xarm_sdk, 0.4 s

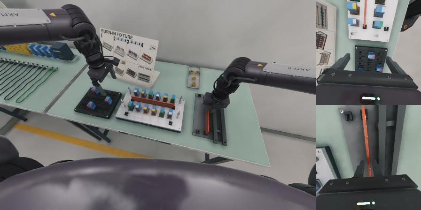R 466 -259 54, 0 0 -100, -17 -99 0, 24. L 508 284 178, 0 -1 -100, -99 16 0, 110. Base. Camera 126 5 605, 54 4 -84, 7 -100 0
right.set_servo_cartesian([466.1, -259.2, 53.9, -179.9, 0.3, -9.6])
right.set_gripper_position(186)
left.set_servo_cartesian([508.0, 283.6, 177.8, 179.8, -0.4, -99.2])
left.set_gripper_position(848)
base.move(0.0, 0.0, 0.0)

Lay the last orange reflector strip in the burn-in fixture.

right.set_servo_cartesian([466.9, -259.3, 42.5, -179.8, 0.2, -9.6])
left.set_servo_cartesian([507.9, 283.6, 177.8, 179.8, -0.4, -99.2])
